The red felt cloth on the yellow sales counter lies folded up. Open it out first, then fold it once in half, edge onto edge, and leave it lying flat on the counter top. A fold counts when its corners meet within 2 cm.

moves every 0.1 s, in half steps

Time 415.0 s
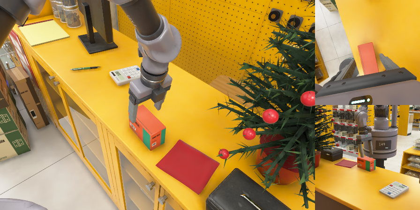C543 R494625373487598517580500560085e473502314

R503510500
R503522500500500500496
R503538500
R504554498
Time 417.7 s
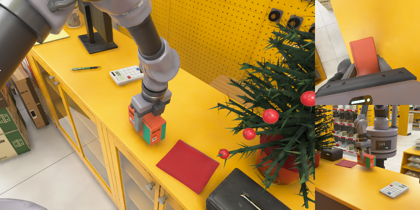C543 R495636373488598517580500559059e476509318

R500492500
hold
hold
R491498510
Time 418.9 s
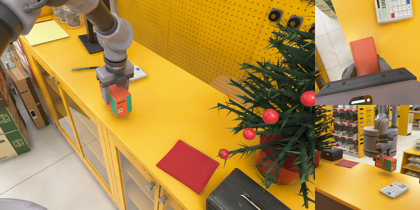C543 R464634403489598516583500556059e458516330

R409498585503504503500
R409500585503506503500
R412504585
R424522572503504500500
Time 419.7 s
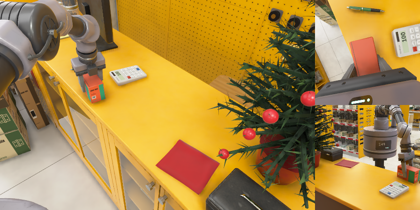C543 R438644428489598517585500553060e442545342

hold
hold
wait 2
R500500500
hold
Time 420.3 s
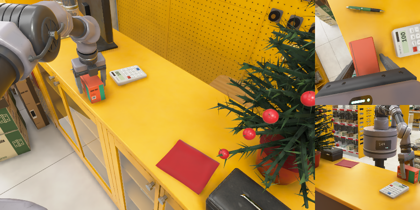C543 R438644428489598518585500553085e442546342

hold
R500484500
R500464500
R501438499
R505418494500500500460
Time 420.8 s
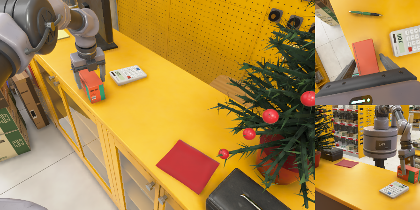C543 R438636428489598518585499553085e442540341

R528424469499500501460
R555444439499500501460
R574468419496500499500
R582488407493498496500
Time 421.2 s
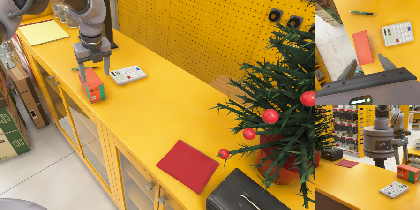C543 R449623416489598518585500553066e447519334

R585506404488492489462
R589516402481486482500
R589520402476484481500
R589522402478484480500
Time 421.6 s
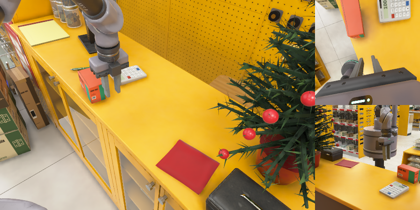C543 R468626395497600507580498560028e455510328

R589522402478486480500
R589520402478486480500
R590520404478484480500
R590520404478484480500
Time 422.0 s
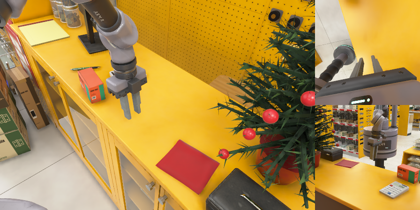C543 R487630373511599493572497570028e461507324

R590518404478484480500
R590518404479484478500
R589520405479486478500
R586524408481488480500
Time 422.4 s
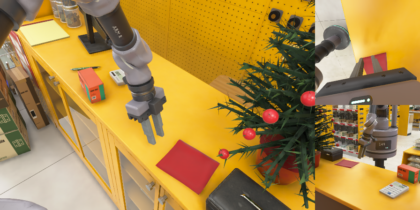C543 R506634352526595481563499578028e468507321

R577532419485490487500
R562538432
R543532453
R527522470
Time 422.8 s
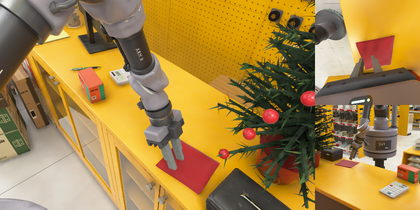C543 R519641338531592476559501580028e476510319

R513512485
R504504496500500497500
hold
hold
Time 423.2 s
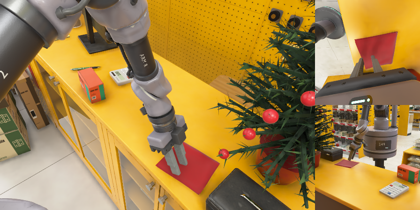C543 R521643335532592476559500580028e478511319

hold
R500504500
R501510499
R501512499
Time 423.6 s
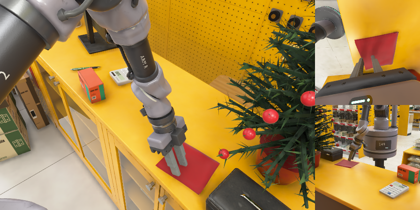C543 R521644335533591476559500580028e478512319

R501510499500502500500
R501510499
R501510499
R503508500
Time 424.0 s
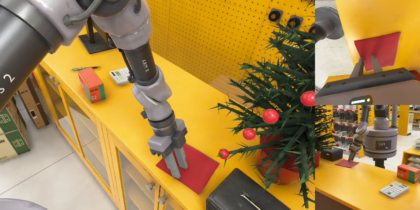C543 R522647335532591476560500580028e479514320

R501506501
R500506500
R500508500
R500508500
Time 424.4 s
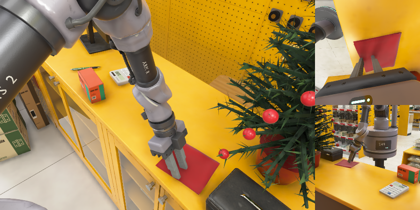C543 R522648335532591476560500580028e479515320

R500500500
hold
hold
hold
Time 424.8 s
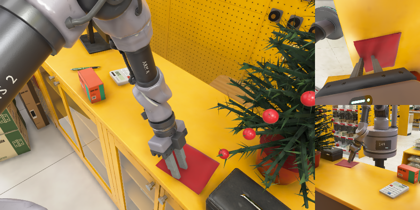C543 R522647335532591476560500580028e479515320

hold
hold
R492502506
R484504515500502503500
R473504527503502506500
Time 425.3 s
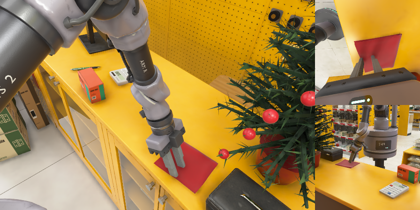C543 R519648337531592476561501579028e478515321

R461506540506502508500
R449506553509500511500
R441506562510500512500
R437506567509502514500
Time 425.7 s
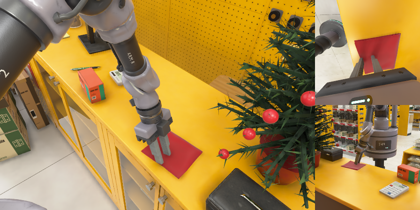C543 R508648349524595481561500579028e473515324

R435506568511500515500
R435506568512500514500
R435506568512502514500
R435506568512502516500
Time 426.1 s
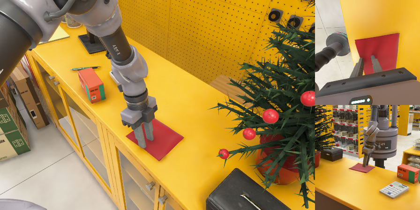C543 R496648362516598487562500579028e467517328

R435506568512500516500
R434506567512500514500
R435506565512500514500
R443506559509500514500
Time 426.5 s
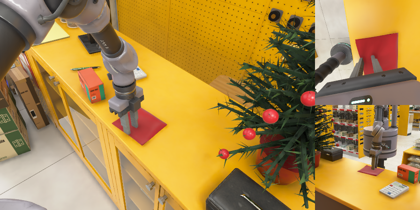C543 R481649378505600495562501578028e462520331

R456506549509500511500
R468506533507500507500
R478506521504500504490
R488504513502500504490
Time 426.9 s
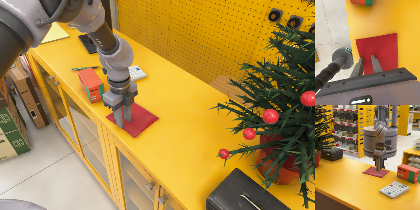C543 R475649385501600499562500579028e459522333

R495504506500500503490
hold
R500504500503500500490
R500504500501500499491
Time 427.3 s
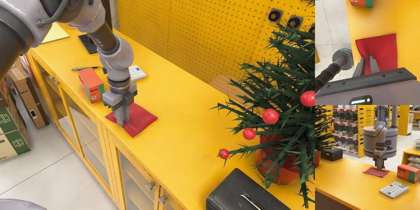C543 R474649385500600500562500579018e459523333

R500504500500500500491
R500504500500500500491
hold
R500504500500500500495
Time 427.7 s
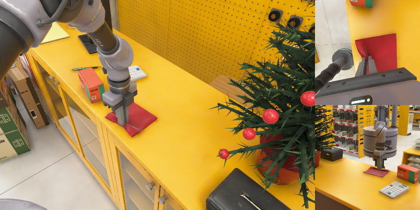C543 R474649385500600499562500579009e459522333

R500504500500500500495
R500504500500500500495
hold
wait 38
R501496501
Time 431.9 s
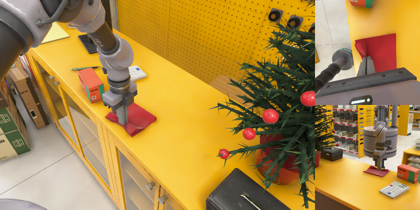C543 R474649385500600500562500578002e459522333

R503484506
R508464510503500500500
R512448516506500500500
R521440527508500500500
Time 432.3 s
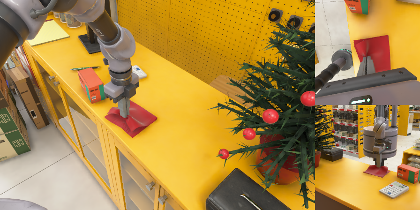C543 R477640388500600503562498578002e460518331

R532442540510500501500
R538450551511500499500
R542458557515500498500
R547470562517500499500
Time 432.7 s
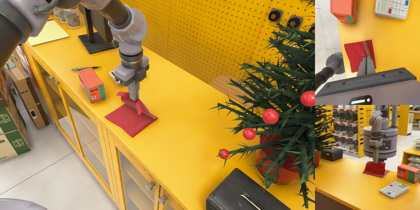C543 R484630398501599511562491578002e462516329

R551482566518500501500
R551498568520500499500
R551510568521502498500
R550522564520500499500
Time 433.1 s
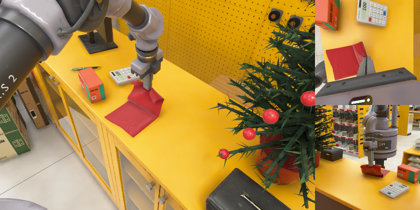C543 R497629414501597526562479576002e468524331

R547534559518500498500
R538542551515500498500
R529542540513500498500
R520532526510500498500
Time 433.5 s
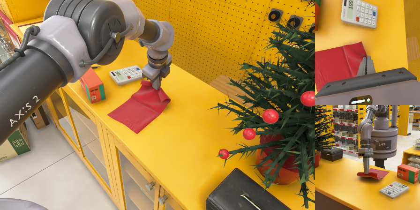C543 R505637424502594534562472574002e473539334

R511522515
R505512507
R503506503503500500500
hold
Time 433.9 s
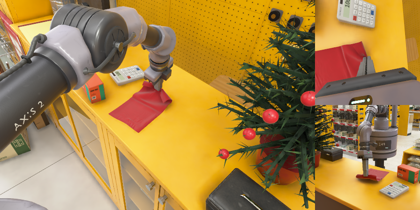C543 R506639425502593536562470573002e474544334

R500500500
hold
hold
hold
hold
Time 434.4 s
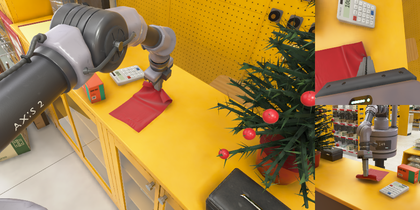C543 R506639425502593537562470573002e474543334

hold
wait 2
R502506504503500500500
R505514507506500500500
R509520511506500500500
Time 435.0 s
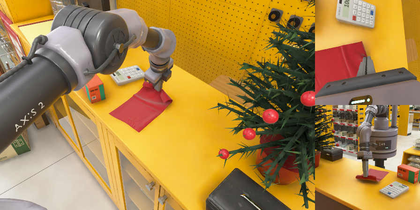C543 R506641426502592538561468572002e474544334

R509524514508500500500
R508524512508500500500
R506516508506500500516
R504508504
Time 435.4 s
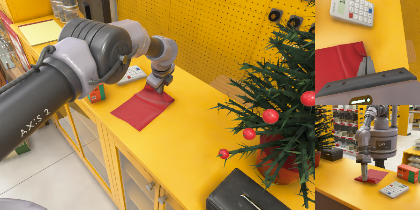C543 R508646428502590543561465571002e475550334

hold
hold
hold
hold
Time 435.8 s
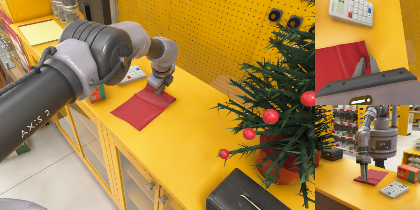C543 R508646428502590543561465571018e475550334

R500500503
R506498508504502496500
R512494516510502492500
R520480526515504487500
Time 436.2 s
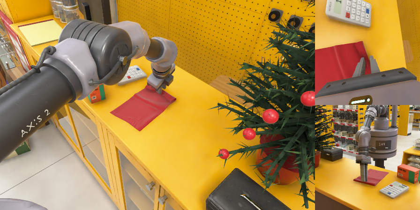C543 R509646430505589545561462569018e475550334

R521464530515504484500
R496446507501502490500
R466440478484500499510
R438454449471500506500
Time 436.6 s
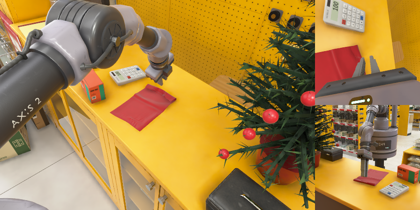C543 R509635432512588547559456568018e472540334

R417476430461502508500
R409494425458502508500
R409504425458500508500
R412518425462500503500
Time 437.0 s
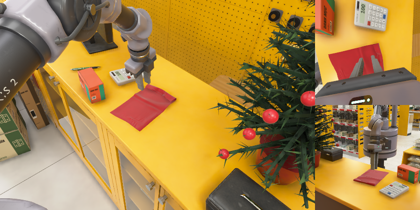C543 R492632419508597524561476575028e463530335

R414532428466502499500
R423534436469502499500
R437528448474500498500
R456522462482500499500
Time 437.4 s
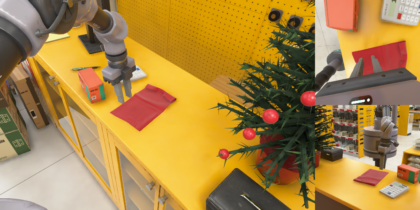C543 R473638403508600500562495578028e454529337

R472514474489500501500
R485506487493500502500
hold
hold
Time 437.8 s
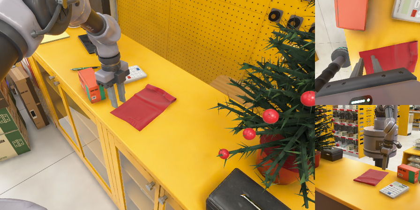C543 R469640400508599494562500579028e452530338

hold
R509498505503504503481
R518494513509508505500
R529490524515514511500
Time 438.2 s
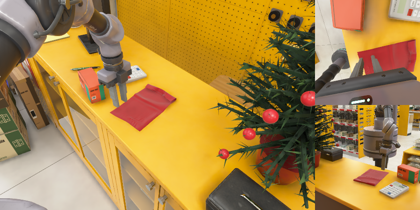C543 R471640402506600497564499577028e454530337

R541486532521520516500
R552484541529524521500
R559484548535528524500
R562490551537528525500
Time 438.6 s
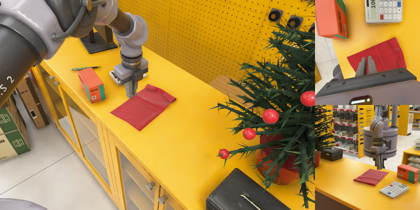C543 R480637409494599513576495565009e464529334

R561500552538526527500
R559506554539524525500
R558512550539522522500
R547532537532518518500
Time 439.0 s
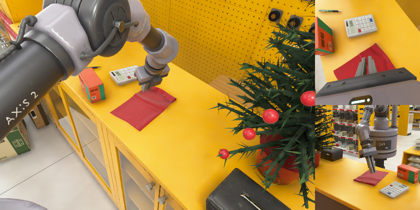C543 R495638421481587545589495546009e477535331

R532550524522512512500
R515548513512506505500
R504534504
R500518500503502500500
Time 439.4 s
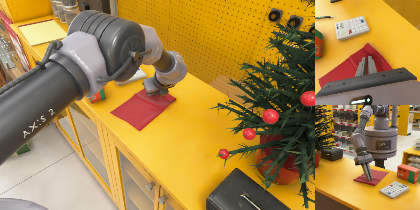C543 R499646424479582554591496541009e481545331

R500506500503502500512
R504502504500500500500
R510502507500500500526
R513502506500500500500
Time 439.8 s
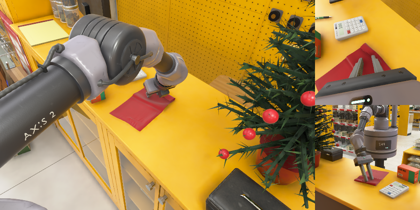C543 R500647425480581555591496540031e481547331

R512502505500500500513
R513502506
R513502506499500499513
R515502508
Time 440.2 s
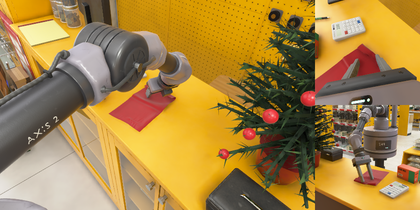C543 R503647426479581555591496540058e482550331

R513502506500500500513
R513502506
R513502506
R509502505
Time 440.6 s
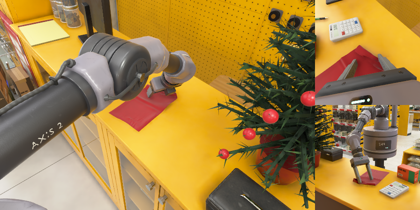C543 R506647427479581555591496540074e483555330

R503500503
R500488503
R497474500500500497500
R488456492494496495500
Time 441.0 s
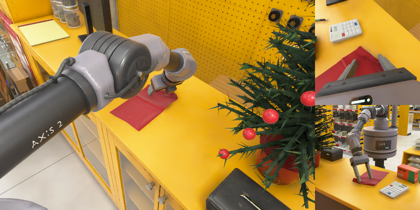C543 R507645428480581555591496540074e483552330

R475446483487490491460
R458460469474484484460
R441478457464478478460
R435488449461476475500
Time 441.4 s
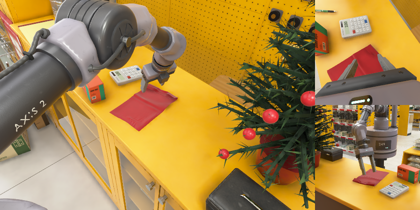C543 R498636422484591538586493551062e476538332

R432494444459476474466
R425506437459474474500
R419518434462472476500
R423522438466472478500
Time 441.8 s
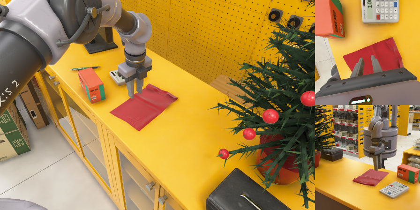C543 R481637409498600509573495568028e462531336

R435520446472476480500
R453514460480484487500
R470510473485490492500
R485506487
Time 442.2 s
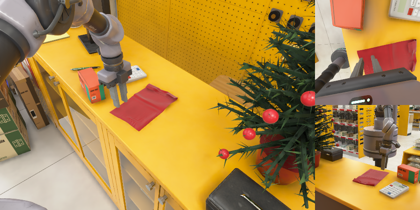C543 R471640401507600496563499578028e453530338

hold
hold
hold
R510498507504504504481
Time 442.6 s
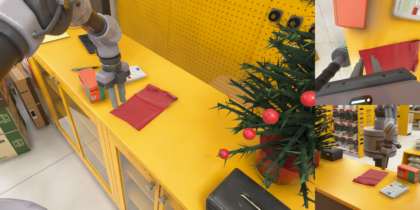C543 R470640400508599494562500578028e452530338

R521494516510510507500
R535490527518516513500
R549488539525522520500
R560486547532528524500
